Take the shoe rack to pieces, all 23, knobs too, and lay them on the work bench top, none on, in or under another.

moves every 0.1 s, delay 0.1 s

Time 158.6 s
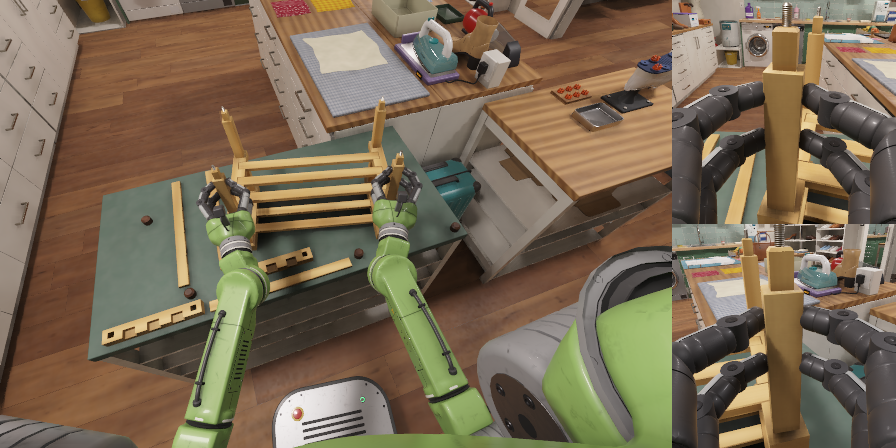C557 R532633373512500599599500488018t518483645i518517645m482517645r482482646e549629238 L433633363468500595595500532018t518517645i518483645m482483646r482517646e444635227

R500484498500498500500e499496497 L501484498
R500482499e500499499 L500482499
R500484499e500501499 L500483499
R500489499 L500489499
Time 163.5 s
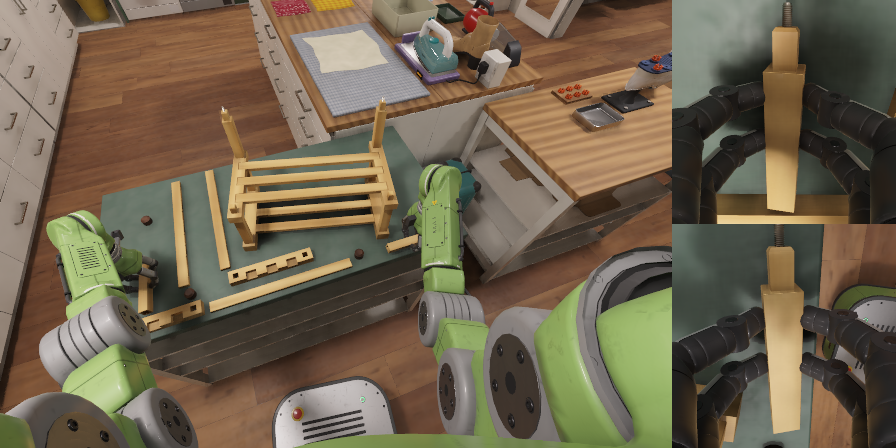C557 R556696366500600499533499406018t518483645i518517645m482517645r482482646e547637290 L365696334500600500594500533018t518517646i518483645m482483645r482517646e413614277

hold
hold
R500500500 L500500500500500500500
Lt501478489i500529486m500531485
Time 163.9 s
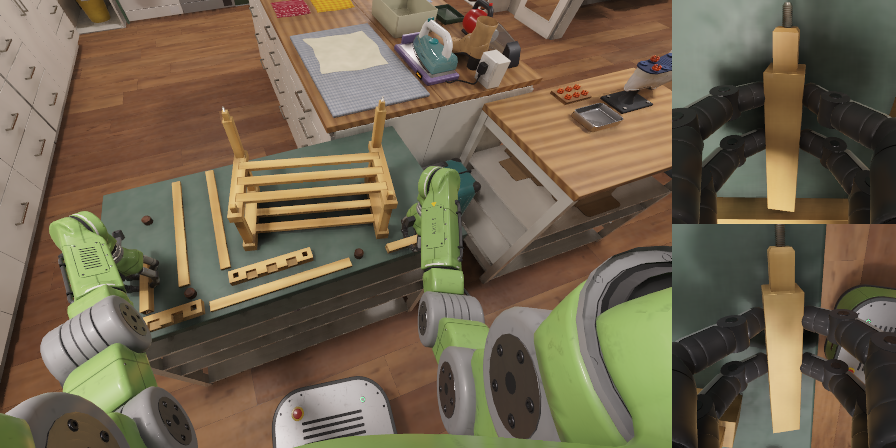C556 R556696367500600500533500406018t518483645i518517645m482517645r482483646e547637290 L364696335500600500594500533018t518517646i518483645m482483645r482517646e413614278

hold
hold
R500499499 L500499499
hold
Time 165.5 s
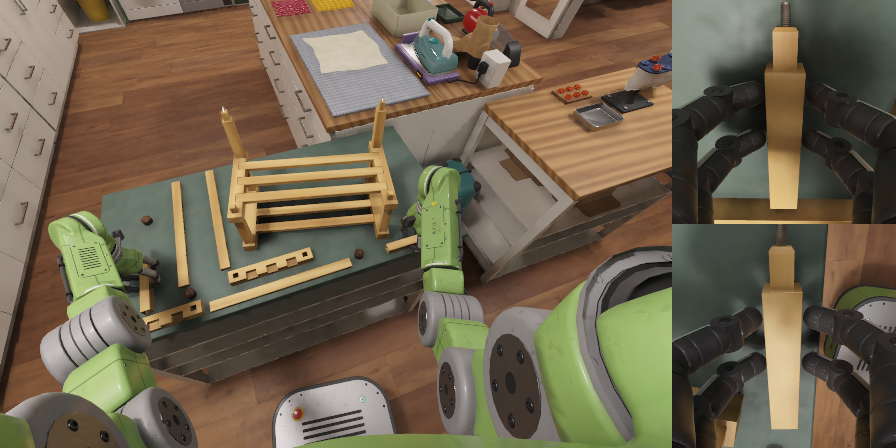C557 R556696366500600500533500406028t518478646i518522646m482521646r482478646e547637290 L364696334500600500594500533031t519524646i518477646m482477646r482523646e413614277

Rt500498501i500503501m500503501r500497500 Lr500502500
Rt500498501m500503501
Rt500498500i500502500 Li500499500
hold
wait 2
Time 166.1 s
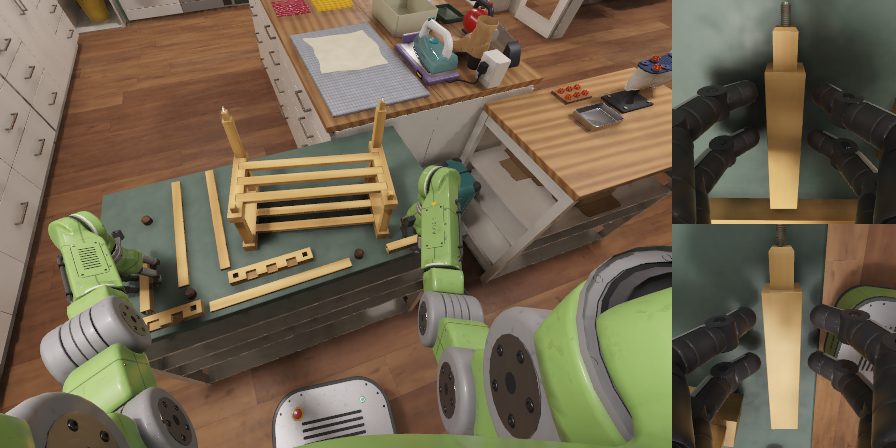C557 R556696366500600500533500406036t518474646i518526647m482525647r482474647e547637290 L365696334500600500594500533035t519525646i518474646m482474647r482526646e413614277

hold
hold
L501499499
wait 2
R501498499t500499500i500501500m500501500r500499500 L501498499t500501501i500499501m500499500r500501501
R500489499t500494500i500507500m500507500r500493500 L501491498t500507501i500493501m500493500r500507501e501502499
R500480498501499500500t500491500i500509500m500510500r500491500 L502483499t500509500i500491500m500491500r500509500e503504497
R501474500505496498500m500508500e500497500 L504474501504500502500e509502491
R503473501510494496500 L507469505508500504500
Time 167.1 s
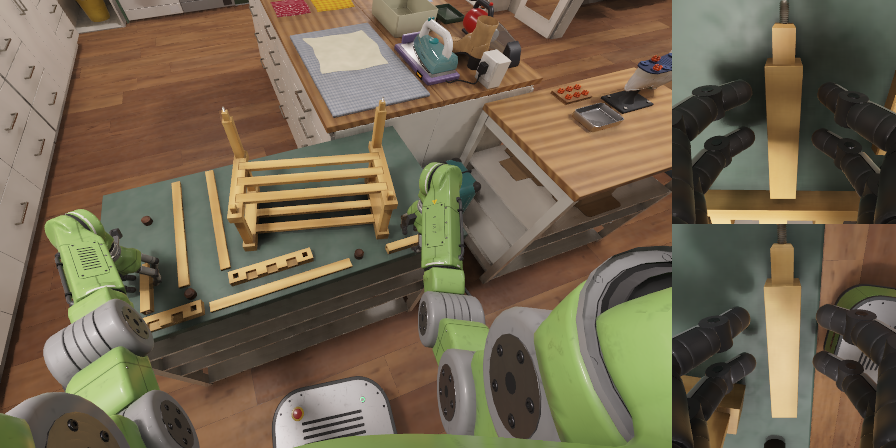C557 R556691366500600501534501406049t518467646i518532647m482532647r482468647e547636288 L365692334499600501594500533049t519533647i518468647m482468647r482532647e416615274

R505473505514492495500 L512468513512500505500
R505475508515490494500 L518469520514499506500
R505475512515490493500 L522471525515499507500
R504476514515490493500 L524472528515500507500
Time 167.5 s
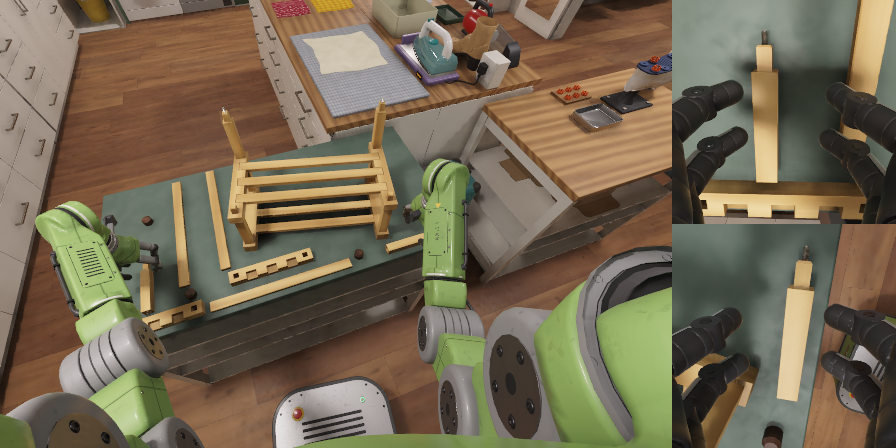C556 R558678371508597524548518414053t518465646i518535647m482535647r482465647e545638282 L371677343489597522594503534054t519535646i518465646m482466647r482535646e424618268

R502476515515490492500 L526473529516500507500
R500475515514491491500 L527474529516500506500
R498475515514491490500 L528475528516500506500
R497475516515491490500 L528475527516500506500
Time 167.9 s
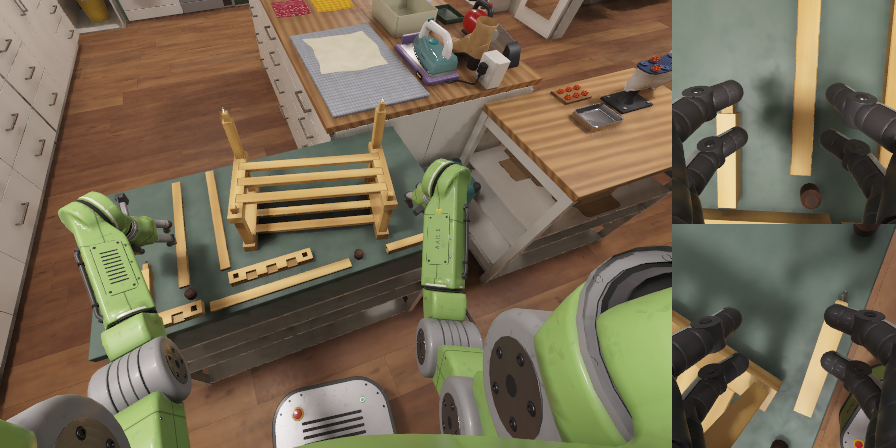C557 R559669377514589543561526425053t518465646i518535647m482535647r482465647e544639278 L381667355481590540594504535054t519535646i518465646m482466647r482535646e432621263

R494477516514491490500 L529477526516500506500
R492477516514491490500 L529478526516500506500
R489477517514491489500 L530479526516500506500
R487477517514492488500 L531480526517500506500
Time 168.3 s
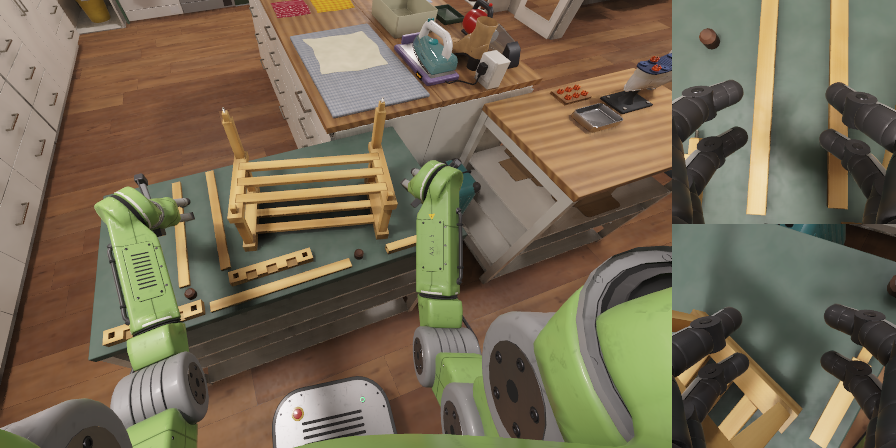C557 R555658387520574564576530442054t518465646i518535647m482535647r482465647e543641275 L395656369473574561593504537054t519535646i518465646m482466647r482535646e438624259

R485478516514492488500 L531481525517500506500
R483479516514492489500 L531482524517500506500
R481480516514492488500 L531482523516500506500
R479481516514493488500 L531483523516501506500
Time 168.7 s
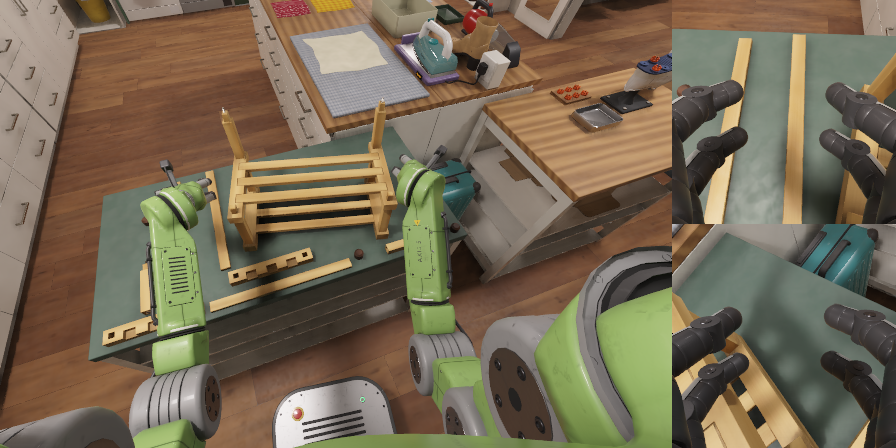C557 R549649394523559578585526455054t518465646i518535647m482535647r482465647e541642274 L406649378467558575592504538054t519535646i518465646m482466647r482535646e442628257

R477483516514493488500 L531484523517501506500
R476484516514493488500 L530486523517500506500
R475485516514494488500 L530486523517501505500
R474487515514494488500 L529487523516501505500
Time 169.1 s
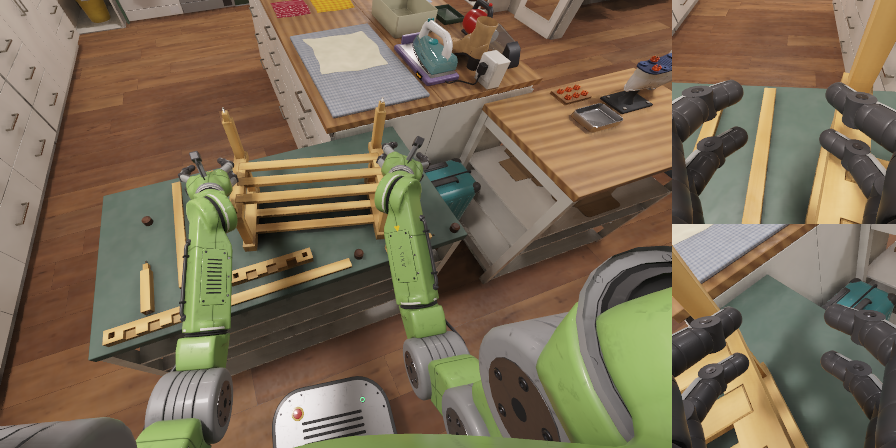C557 R539642401524538590593517468054t518465646i518535647m482535647r482465647e539643274 L419642389463535586592503538054t519535646i518465646m482466647r482535646e445632259

R473488515515494488500 L527488522516501505500
R475490515515494488500 L524489521517501505500
R480493516516495489500 L517493520516501505500
R485495516515496490500 L511495518514501505500
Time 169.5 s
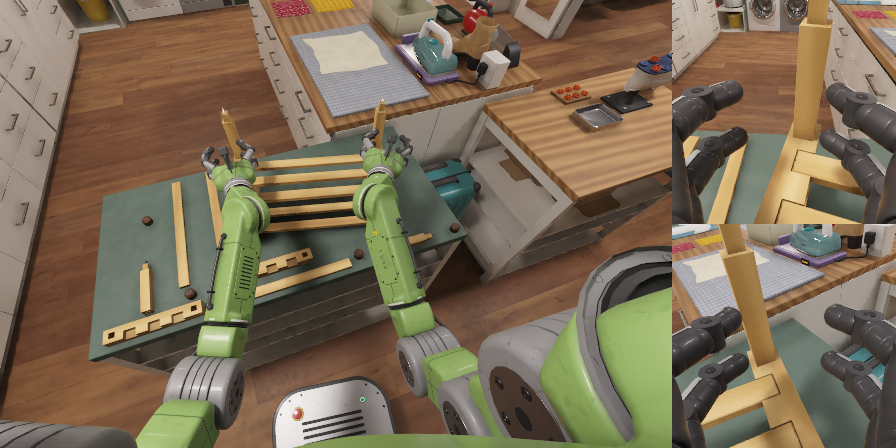C557 R528636409521514597597506478054t518465646i518535647m482535647r482465647e537644276 L430636399462511592593501538054t519535646i518465646m482466647r482535646e448636265

R492498515510497493500 L504497514509501503500
R498499511505498497500 L499498510
R502499505 L497499505
L499499500501500500500
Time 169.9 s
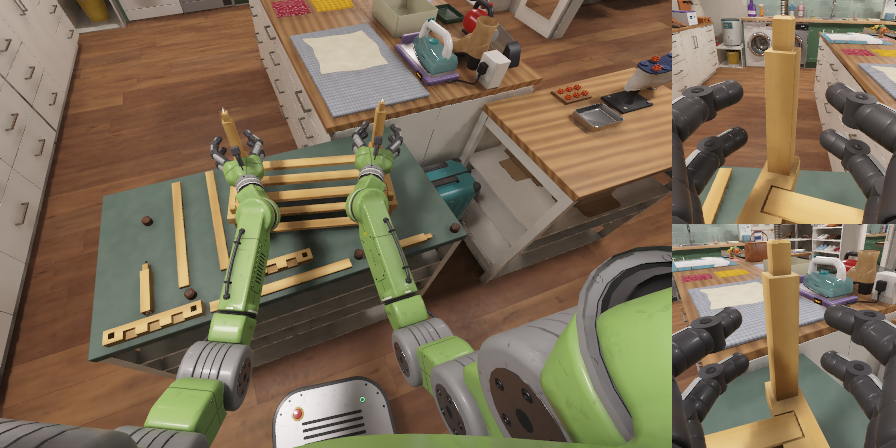C557 R525636415518500598598500482054t518465646i518535647m482535647r482465647e536644279 L431635405463500593593500537054t519535646i518465646m482466647r482535646e448637269

hold
hold
hold
hold
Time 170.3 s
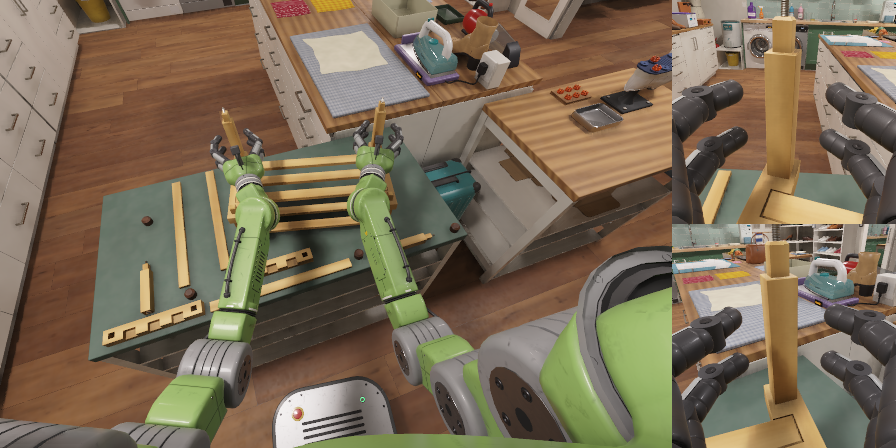C557 R526635415518500598598500482054t518465646i518535647m482535647r482465647e536644279 L431635405463500593593500537054t519535646i518465646m482466647r482535646e448637270

R500499500 L499499499
L499499499
L499499499
hold
hold
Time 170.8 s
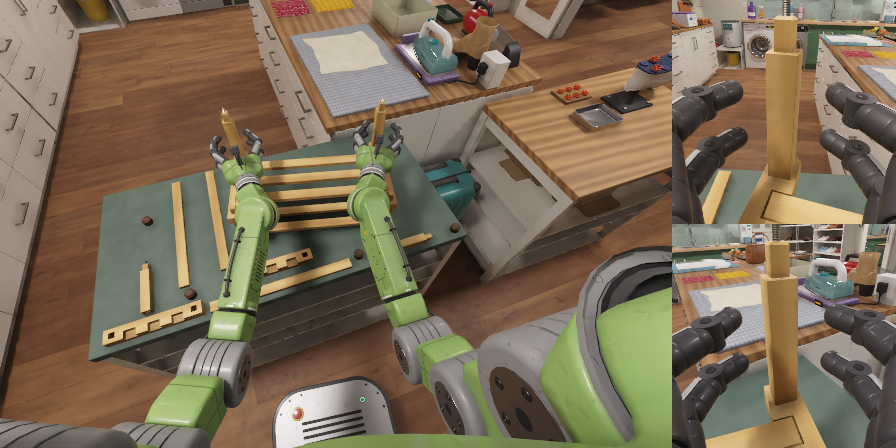C557 R526635415518500598598500482054t518465646i518535647m482535647r482465647e536644279 L431635405463500593593500537054t519535646i518465646m482466647r482535646e448637270

hold
R501499507t500505500i500494500m500494500r500506500 L497498506t500495500i500505500m500506500r500495500
R501499514t500511500i500489500m500489500r500511500 L493497513t500489500i500511500m500511500r500489500
R502499517t500512500i500488500m500488500r500512500 L492497517t500488500i500512500m500512500r500488500
R502499516t500512500i500488500m500488500r500512500 L493499516t500488500i500512500m500513500r500488500
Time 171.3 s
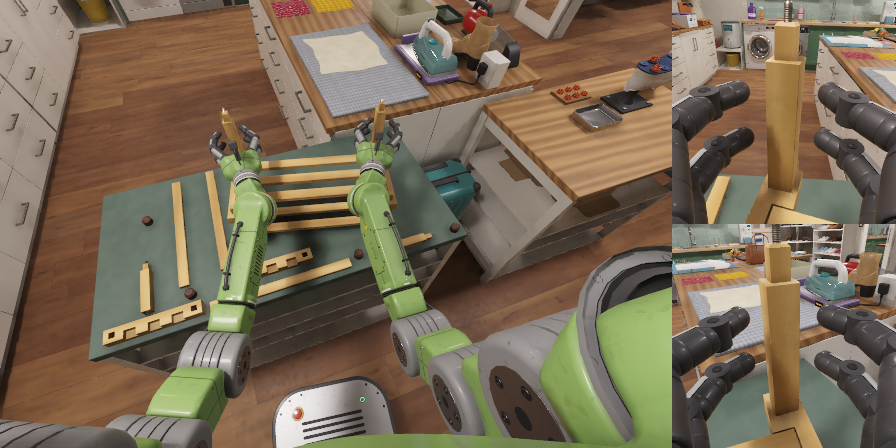C557 R526635420518500598598500482035t518475646i518526647m482526647r482474647e535643284 L428635410463500593593500537035t519525646i518474647m482474647r482526647e448635275

R502498509t500511500i500488500m500488500r500512500 L496499509t500488500i500512500m500512500r500488500
Rt500503500i500495499m500495499r500505499 Lt500498499i500504499m500504498r500496499
Rt500510496i500484494m500484494r500515494 Lt500491496i500514494m500515493r500486494
Rt500519491i500472486m500473486r500528486 Lt500482491i500526487m500527486r500474487
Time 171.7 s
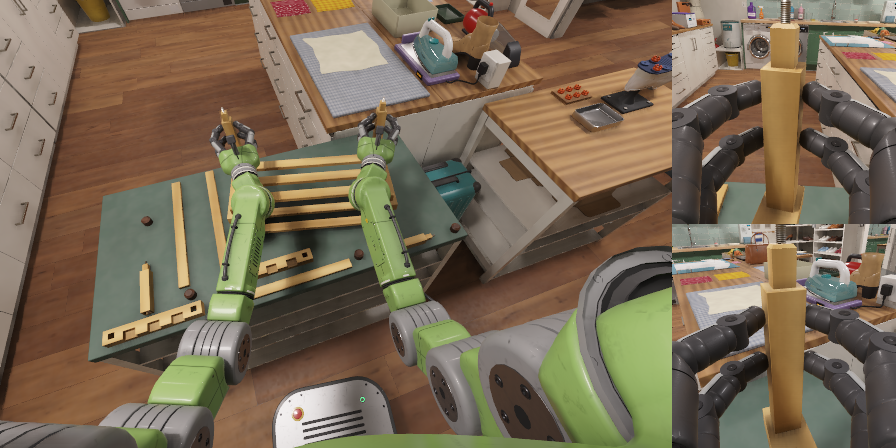C557 R527635422518500598598500482021t518481647i518518646m482518646r482481647e535642286 L428635412463500593593500537021t519519646i518482646m482482646r482519646e447634277

Rt500524488i500467482m500467482r500534482 Lt500476489i500532484m500533483r500467483
Ri500469483 Lr500469484
R500499499500499500500t500522489i500469484m500469484r500532483 Li500530485
R500497498500496500500 L500497498500504500500
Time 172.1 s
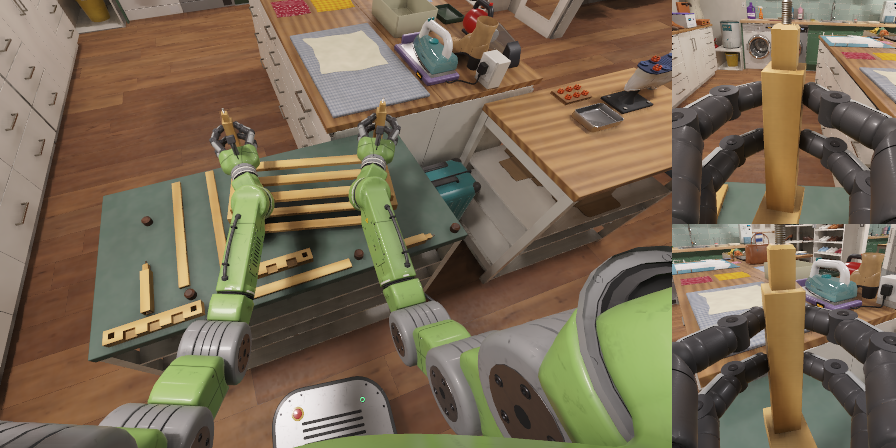C557 R527635422517500598598500483018t518483646i518517645m482517645r482483646e535642286 L428635413463500593593500537018t519517645i518483645m482483645r482517645e447634277

R501493498500493500500 L499494498500508500500
R501487498500494500500 L499488498500506500500
R501484498 L500484498
R500482499 L500482498
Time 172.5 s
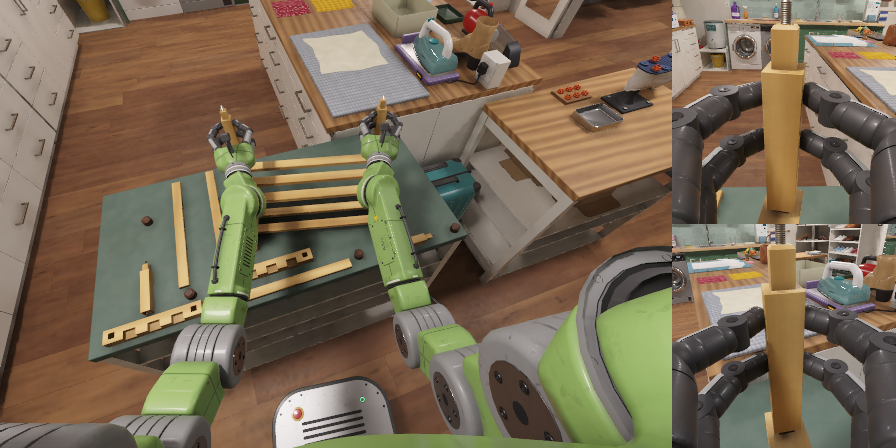C557 R527631422510501599599500490018t518483646i518517645m482517645r482483646e537641285 L428630413470500595595500530018t519517645i518483645m482483645r482517645e446633275

R500483499 L500483499
R499488499 L500488499
hold
L500498499
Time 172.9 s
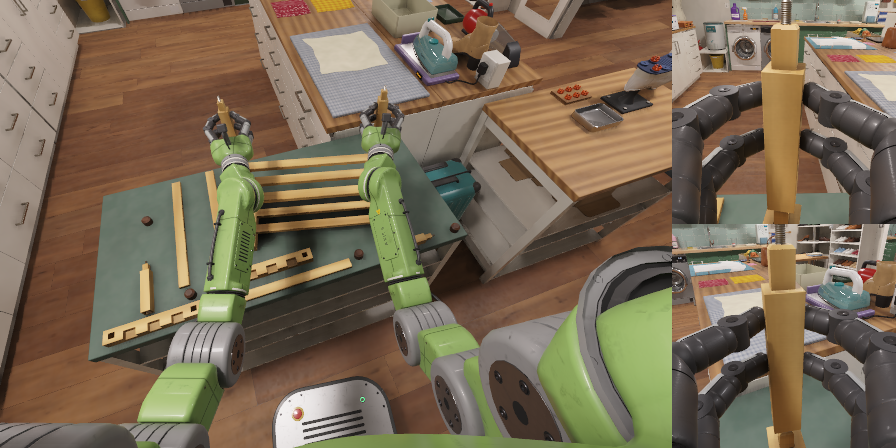C557 R527627423510501599599500490018t518483646i518517645m482517645r482483646e536640286 L428627413470500595595500530018t519517645i518483645m482483645r482517645e446631275

hold
R502499498 L500498498
R509497496499501504500 L499497497499500500500
R517496494497503509500 L498496495498500499500
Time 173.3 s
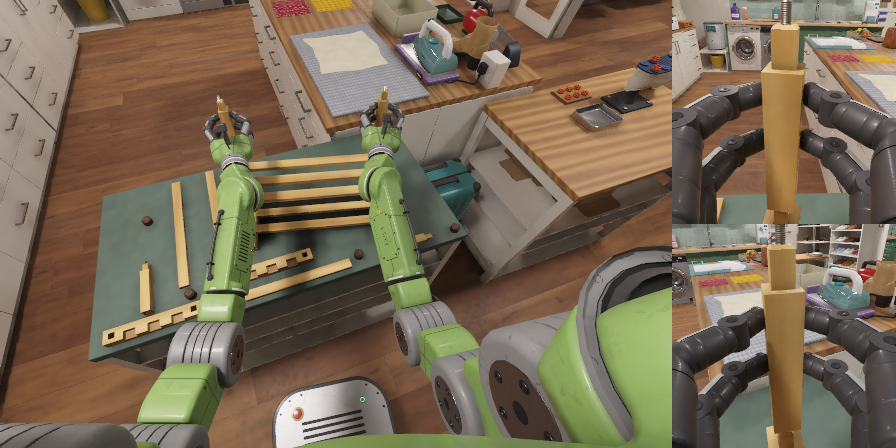C557 R529626422511502599599504489018t518483646i518517645m482517645r482483646e537640285 L427626412470501595595500530018t519517645i518483645m482483645r482517645e446630275

R523496493494505512500 L496495493496499499500
R525497492493507515500 L495494491493499499500
R524499491493507516500 L494494490492499498500
R523502491493508516500 L493495489491499498500
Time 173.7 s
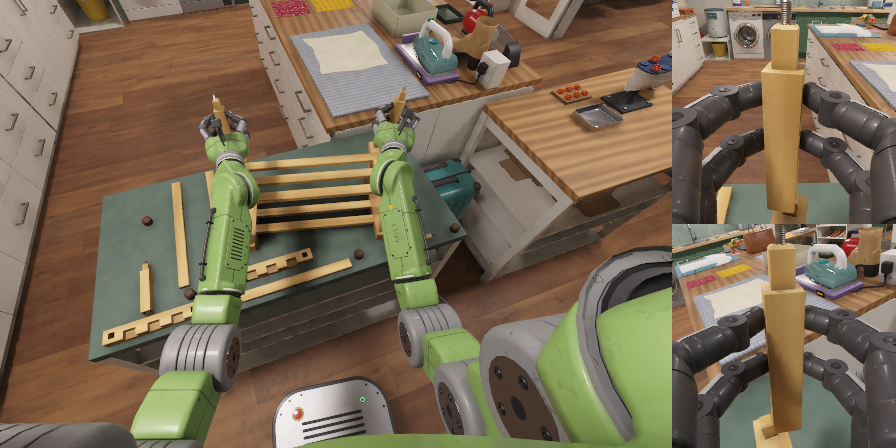C557 R538626419518513598596521480018t518483646i518517645m482517645r482483646e538639284 L425624409469509595595501531018t519517645i518483645m482483645r482517645e445626273

R521504492493508516500 L492498488490499498500
R519505492494509516500 L492499487489499497500
R518508491494509515500 L491502486488499497500
R517509491494509515500 L491503485489499497500
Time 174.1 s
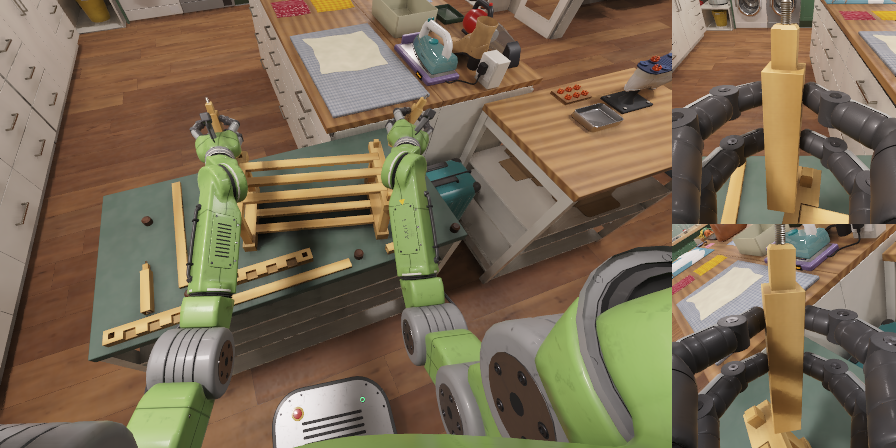C557 R548630415525529592583542464018t518483646i518517645m482517645r482483646e540638285 L421625404468527591595503532018t519517645i518483645m482483645r482517645e444620270

R516510491494510515500 L491506485489499497500
R516512490494510515500 L490508485489499497500
R515513490494510515500 L490510484489499497500
R514514490494511515500 L491512484489499496500
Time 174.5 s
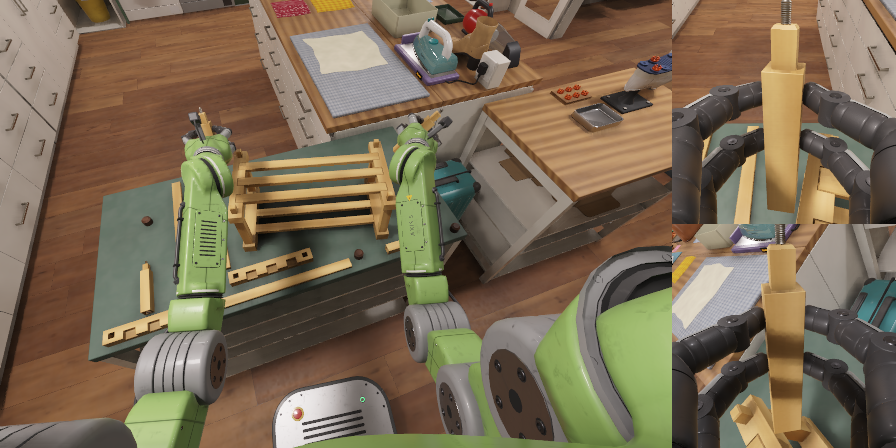C557 R554636412530541586568554451018t518483646i518517645m482517645r482483646e541637286 L418629398469541586595504532018t519517645i518483645m482483645r482517645e443617268

R513515491494512514500 L491513483489499496500
R512516491494512514500 L490513483489499496500
R512516490495512514500 L490515482489500496500
R512516490495512514500 L490517482489500496500
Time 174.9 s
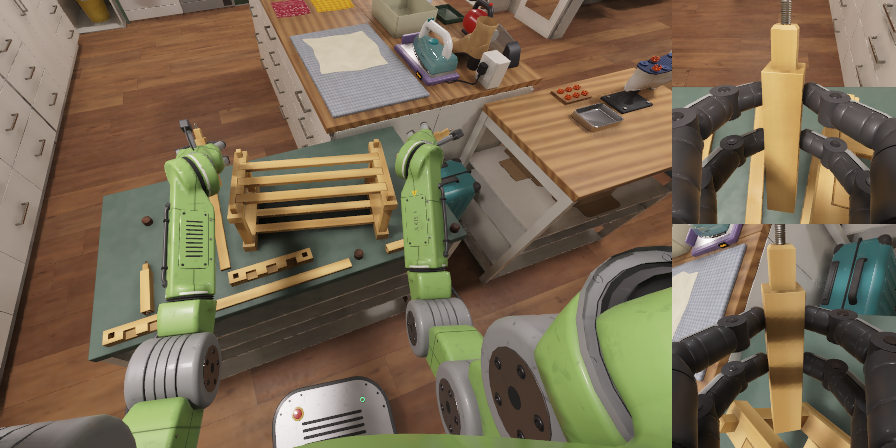C557 R560643408534554577546562436018t518483646i518517645m482517645r482483646e541637288 L414636391471556578595504533018t519517645i518483645m482483645r482517645e442615267

R511517490495512514500 L490518482489500496500t500478489m500531485r500469484
R510518490495512513500 L490519481489499496500e496502500
R510519490494513513500 L491519481490499496500
R510518490494513513500 L491519481490500496500
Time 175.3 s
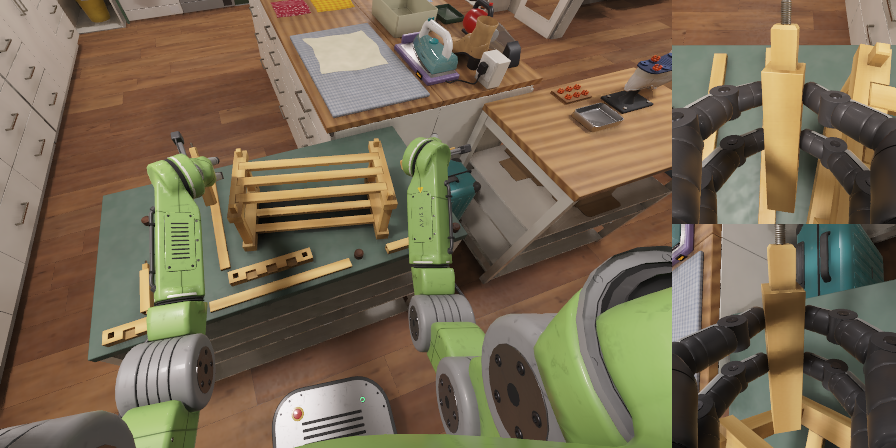C557 R564651404535567566521563425018t518483646i518517645m482517645r482483646e543636290 L410644383474569568595503532018t519517645i518483645m482483645r482517645e440614266

R509517491495513512500 L491519481489500496500
R508519490495513512500 L491521480489500495500
R508518491495514512500 L492522480489500495500
R508517491495514512500 L492522480489499496500
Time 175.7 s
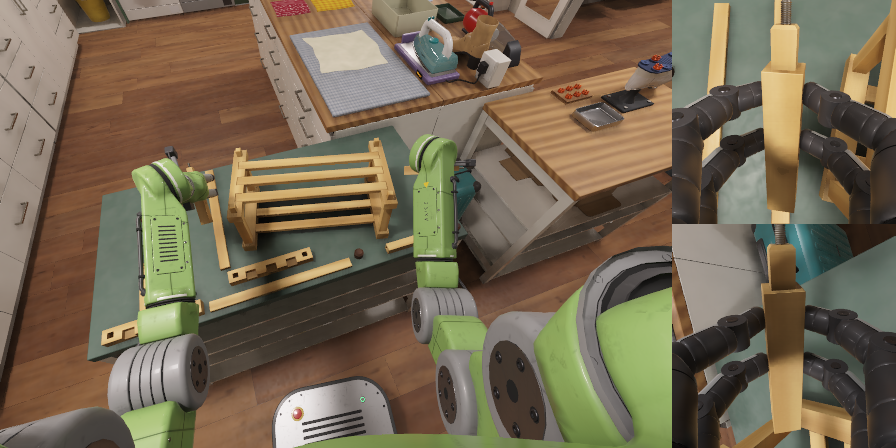C557 R568660400533578553490558419018t518483646i518517645m482517645r482483646e544635293 L406654374480581555595502532018t519517645i518483645m482483645r482517645e439614265

R507518491495514511500 L492522480489499496500
R507517491495515511500 L493522480490500496500
R506518491495515511500 L494522479490500496500
R505517492495515511500 L494523479489500496500
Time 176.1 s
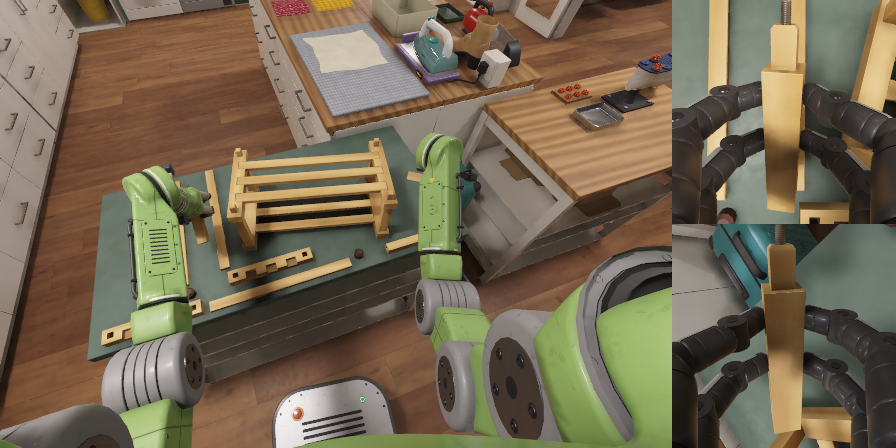C557 R571668396530587540464549420018t518483646i518517645m482517645r482483646e546633296 L403664365485590542595501532018t519517645i518483645m482483645r482517645e437613265

R505517492495515511500 L494523480489500495500
R505516492495515510500 L495523480489500495500
R505516492494515510500t500522489i500470485m500470485r500532482 L496522480489499496500
R504514493494515510500 L497521481489499496500
